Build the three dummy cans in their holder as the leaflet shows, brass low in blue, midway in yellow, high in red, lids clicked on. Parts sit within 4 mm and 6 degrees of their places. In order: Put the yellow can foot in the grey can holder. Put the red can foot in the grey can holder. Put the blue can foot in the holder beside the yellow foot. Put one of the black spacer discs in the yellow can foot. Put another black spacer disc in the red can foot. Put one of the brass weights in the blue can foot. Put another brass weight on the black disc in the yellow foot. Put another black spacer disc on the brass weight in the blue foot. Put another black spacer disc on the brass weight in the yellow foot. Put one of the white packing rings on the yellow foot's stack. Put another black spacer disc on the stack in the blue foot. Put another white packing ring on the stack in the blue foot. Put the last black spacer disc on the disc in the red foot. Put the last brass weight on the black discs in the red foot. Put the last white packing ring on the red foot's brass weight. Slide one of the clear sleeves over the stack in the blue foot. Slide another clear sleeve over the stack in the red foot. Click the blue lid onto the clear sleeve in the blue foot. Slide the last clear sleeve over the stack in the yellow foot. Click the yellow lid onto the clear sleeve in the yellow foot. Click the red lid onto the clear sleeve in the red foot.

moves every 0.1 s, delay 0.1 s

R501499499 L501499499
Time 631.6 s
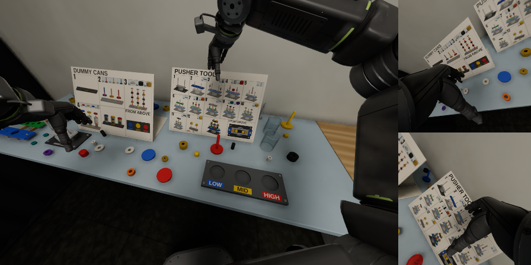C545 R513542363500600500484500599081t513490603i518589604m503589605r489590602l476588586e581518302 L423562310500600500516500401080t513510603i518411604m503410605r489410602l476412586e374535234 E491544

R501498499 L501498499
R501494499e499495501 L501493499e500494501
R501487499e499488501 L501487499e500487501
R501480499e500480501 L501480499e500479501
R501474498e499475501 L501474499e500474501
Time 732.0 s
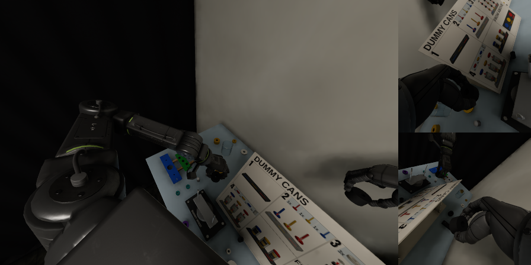C547 R599586277500600500446501584031t512516604i520560605m506559606r492536547l482535543e620540186 L518626308500600499400500501031t514484605i520441605m506440605r492464547l482465543e423568328 E535546

B472469489
B468465487
B464461485
Rt502516496 B460458484
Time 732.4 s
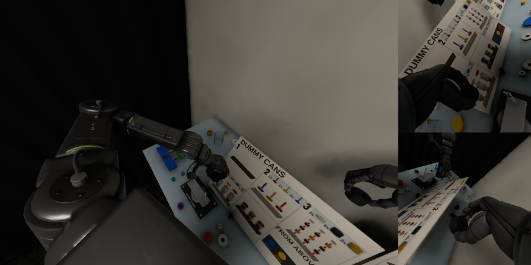C546 R599586278500600500446500584031t512516604i520560605m506559606r492536547l482535543e619540188 L517626309500600500400500501031t513484605i520441605m506440605r492464547l482465543e422568330 E535546

B457455483
B455452482
B454449481
B453448481
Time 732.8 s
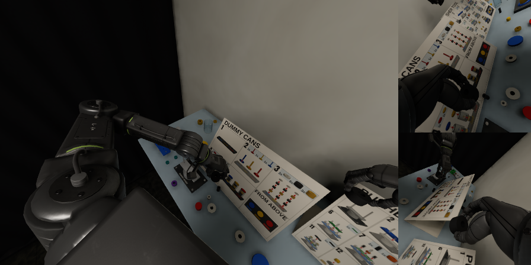C546 R599586278500600500446500584031t512516604i520560605m506559606r492536547l482535543e619540190 L518626309500600500400500501031t513484605i520441605m506440605r492464547l482465543e421568331 E535546

B452448481
B451448481
B452449481
B454451482
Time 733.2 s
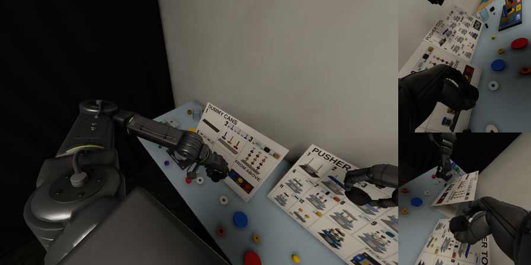C546 R599586278500600500446500584031t512516604i520560605m506559606r492536547l482535543e619540190 L517626309500600500400500501031t513484605i520441605m506440605r492464547l482465543e421568332 E535546

B456453482
B458455483
B462458485
B466462486
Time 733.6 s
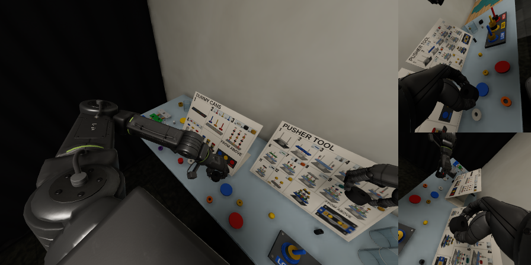C546 R599586278500600500446500584031t512516604i520560605m506559606r492536547l482535543e619540190 L518626309500600500400500501031t513484605i520441605m506440605r492464547l482465543e422568332 E535546

B469466488
Rt503516497 B473471489
B478476491
R498499501 B484482493
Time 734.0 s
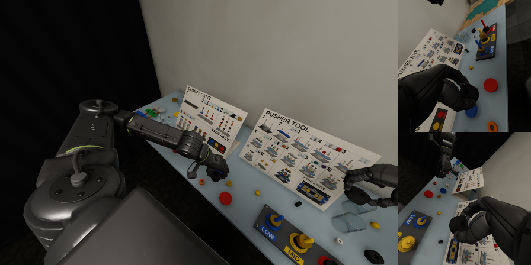C546 R599586278500600500446500584031t513516604i520560605m506559605r492536547l482535543e619540189 L518625310500600500400500501031t513484605i520441605m506440605r492464547l482465543e422568331 E535546

B489488496
B494494498
Lt502484496
Rt500516497m499493497
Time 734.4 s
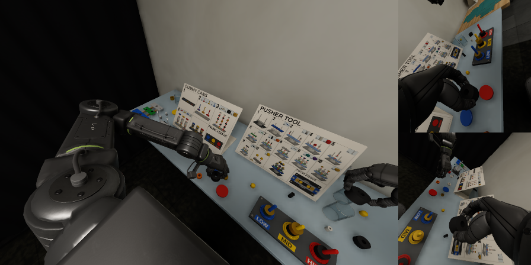C546 R599586279500600500446500584031t514516604i520560605m506559605r492536547l482535543e620540187 L518626310500600500400500501031t513484605i520441605m506440605r492464547l482465543e423568330 E535546

hold
hold
hold
hold
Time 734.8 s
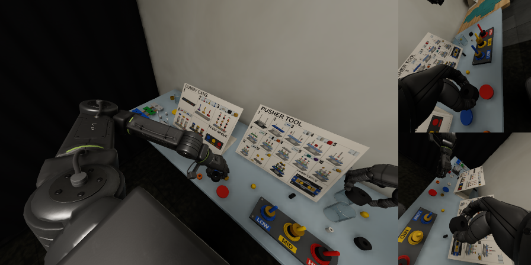C546 R599586278500600500446500584031t513516604i520560605m505558605r492536547l482535543e620540186 L518626309500600500400500501031t513484604i520441605m506440605r492464547l482465543e423568328 E535546

hold
hold
E498500
E482502
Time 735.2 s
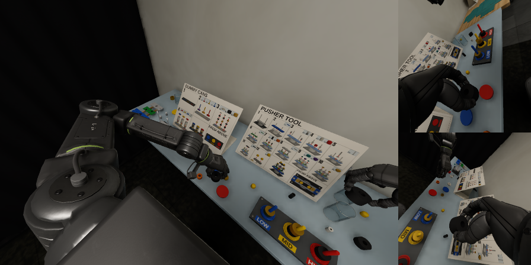C546 R599586278500600500446500584031t513516604i520560605m505558605r492536547l482535543e620540186 L518626309500600500400500501031t514484604i520441605m506440605r492464547l482465543e423568329 E535546

E453505
E420509
E397512
E392512
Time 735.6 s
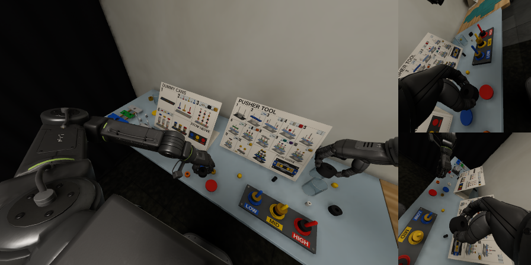C548 R586585298500600500429500571031t513516604i520560605m505558605r492536547l482535543e626540213 L500625311500600500402500479031t514484604i520441605m506440605r492464547l482465543e403567310 E522547

E408510
Rt499516497 E440507
hold
hold
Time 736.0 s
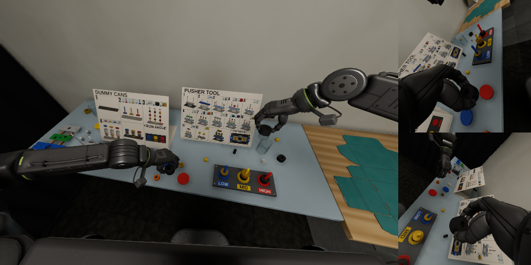C550 R555584325500600500408500540031t512516604i520560605m505559605r492536547l482535543e624539260 L470624306500600500416500445031t514484604i520441605m506440605r492464547l482465543e381566270 E501550

hold
hold
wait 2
Rt502516497 L506499500
L515498502500499500500
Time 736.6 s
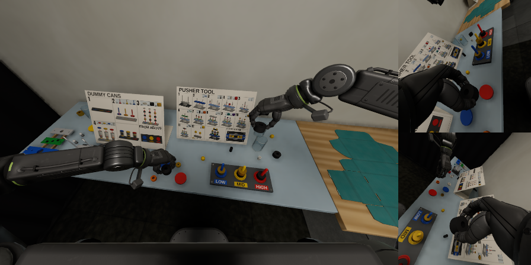C550 R553584326500600500408500538031t511516604i520559605m505559605r492536547l482535543e623539263 L468624305500600500418500443031t514484604i520441605m506440605r492464547l482465543e380566267 E500550

L530499505500498500500
L544500508500497500500
L556502511500496500500
L563503512501495500500t500484497m499508497
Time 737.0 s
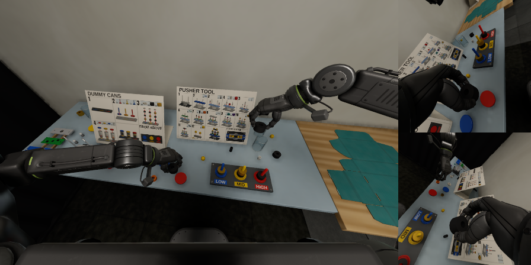C550 R553584326500600500408500538031t512516604i520560605m505559605r492536547l482535543e623539263 L477624307500600500419500442031t514484604i520441605m506440605r492464547l482465543e386570276 E500550

L566503512501495500500e560523549
L567504512501495499500e564520543
L567504512501495499500e566517537
L566506512501495499500
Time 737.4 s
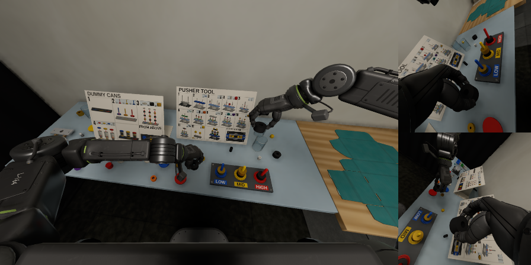C550 R553584326500600500408500538031t512516604i520560605m505559605r492536547l482535543e623539263 L499625311500600499422499437031t513484604i520441605m505441605r492464547l482465543e405578292 E500550

L562508511501496500500
L556510510501496500500
L542511507
L527511504
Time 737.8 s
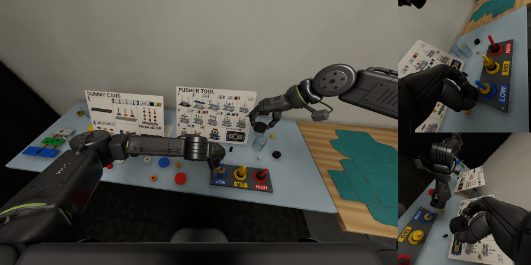C550 R553584326500600500408500538031t512516604i520560605m505559605r492536547l482535543e623539262 L521628316499600499425499433031t513484604i520441605m505441605r492464547l482465543e427584301 E500550

L513508502
hold
Rt503516497m501494498
hold
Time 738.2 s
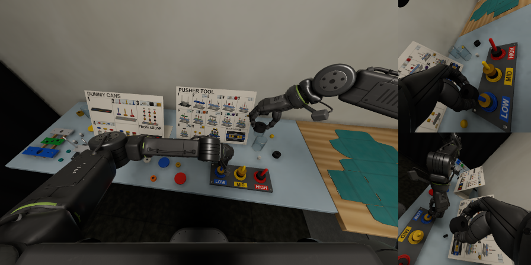C550 R553584326500600500408500538031t512516604i520560605m505559605r492536547l482535543e622539263 L528631317500600500426499433031t513484604i520441605m505441605r492464547l482465543e434586302 E500550

hold
L499503499
L499509498
L499520498e500508496
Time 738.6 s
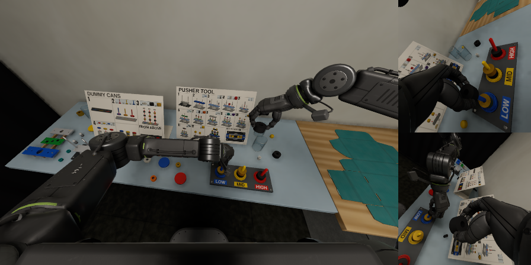C550 R553584326500600500408500538031t513516605i520560605m506559605r492536547l482535543e623539263 L528632317500600500426500433031t513484604i520441605m505441605r492464547l482465543e434586302 E500550

L499530499e501512494
L499535499e502515492
L499535499e502516491
L499528498e502512493
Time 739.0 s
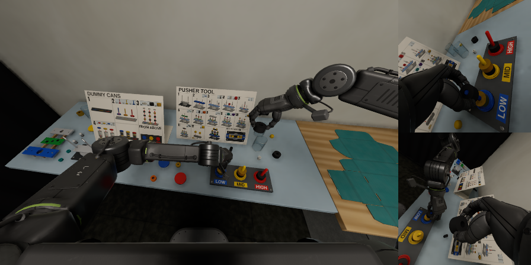C550 R553584326500600500408500538031t513516605i520560605m506559605r492536547l482535543e623539263 L528641317500600500426500432031t513484604i520441605m505441605r492464547l482465543e435590300 E500550

L498519498
L499509499
hold
hold
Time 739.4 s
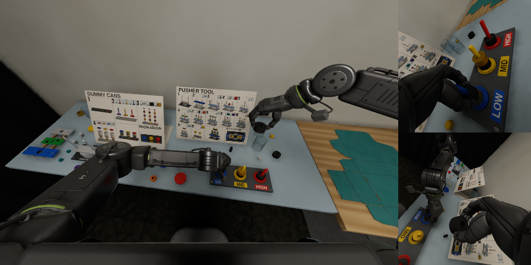C550 R553584326500600500408500538031t513516605i520560605m506559605r492536547l482535543e623539263 L528649317500600500426500433031t513484604i520441605m505441605r492464547l482465543e435594298 E500550

L499500499
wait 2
Rt500516497 Lt500492499i500504499m500504499
R499500498 L499499499t499500500i500501500m500501500
R498505497501500499500 L499498499t500501500i500499500m500499500
R498513495502501499500 L499496499t500501500i500498500m500498500
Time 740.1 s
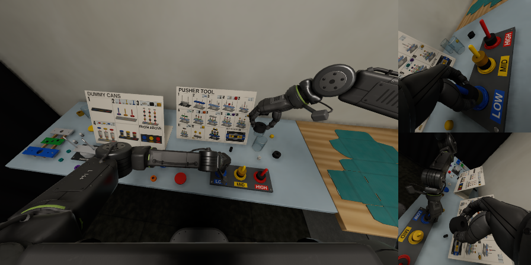C550 R553584326500600500408500538031t512516604i520560605m506559605r492536547l482535543e623539263 L528649317500600500426500433032t513485605i520441605m505440605r492464547l482465543e435594298 E500550

R497527491504502498500 L499492499t500501500i500497500m500498500
R497541486506503497500 L499485499t500502500i500497500m500497500
R496553483509503496500 L499472499t500507500i500490500m500492500r500500502l500501503
R496559481510503496500 L498461499i500490500m500491500r500501503
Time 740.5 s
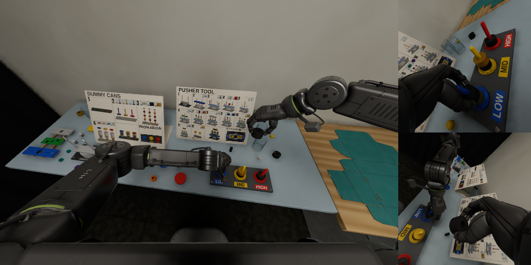C550 R553592324502600504408501540031t512516604i520560605m506559605r492536547l482535543e624542261 L528646317500600500426500433037t513487605i520438605m505438605r492464547l482465543e435593298 E500550

R495562480510503496500 L494460500500499500500t500504500r500502506l500502505
R494562480510503496500t502516497e503526499 L486466501500497500500m501497500l500501503
R494559481509503496500 L469478503500494500500r500500503l500500502
R494554482509503496500 L452487506500492500500r500500503l501500502e458489493
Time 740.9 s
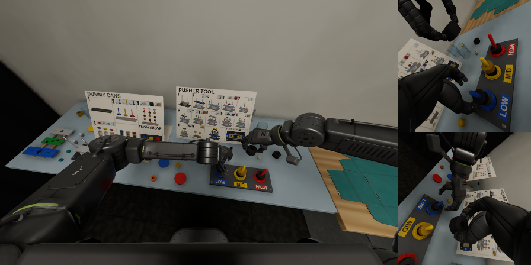C550 R552614319508599515410501544031t512516604i520560605m506559605r492536547l482535543e625549259 L526634317500600500427500432052t513493605i520429605m505429605r492466552l482467547e433588301 E500550

R495542485 L438497507499491500500e447490486
R496528489 L432503508499490500500l500500501e442490479
R498515494 L430507508500490500500l500500501e442492473
L430510508500490500500e445491469
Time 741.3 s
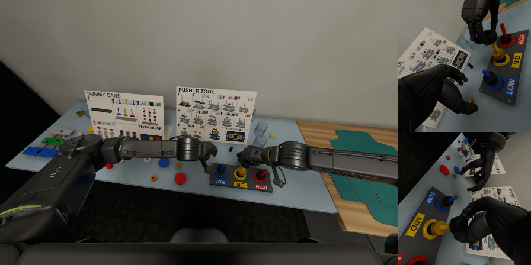C550 R550630314512597522411500546031t512516605i520560605m506559605r492536547l482535543e625556260 L508631320500600500434500425052t513493605i520428605m506429605r492466555l482467549e416584297 E500550

L430512508500490501500
R500500499 L430512508500489501500
L431512508500489501500
L431512508500489500500
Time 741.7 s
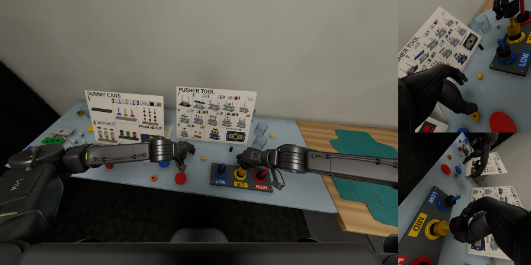C550 R551631314512597523411500546031t512516605i520560605m506559605r492536547l482535543e625557260 L484635323500600500444500417052t513493605i520428605m506429605r492466555l482467550e398581285 E500550

L431512509500490500500
L431513508500490500500e469481464
L431513508500490500500
Rt503516497i499491498m499494499 L431513508500489501500
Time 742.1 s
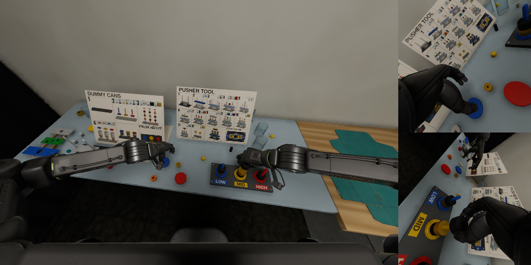C550 R551631314512597523411500546031t512516605i520560605m506559605r492536547l482535543e625557260 L461639327501600500455501411052t513493605i520428605m506429605r492466555l482467550e385576272 E500550

L431512508500489501500
L431512508500489501500
L431512509500490500500
L432513509500490500500
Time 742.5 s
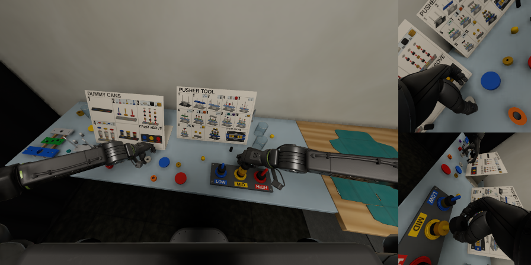C550 R551631314512597523411500546031t514516605i520560605m505559606r492536547l482535543e625557261 L437644330500600500467500406052t513493605i520428605m506429605r492466555l482467550e378570261 E500550

L432514509500490500500
L433515508500489501500
Rt500517496 L435516507500490501500
L441517507501491501500
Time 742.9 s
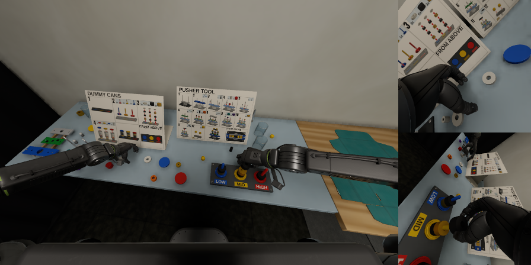C550 R551631314512597523411500546031t514516605i520560605m505559606r492536547l482535543e625557261 L414649333500600500478500402052t513493605i520428605m506429605r492466555l482467550e375567255 E500550

L455515505501493500500
L471513503e502502506
L486508501
hold
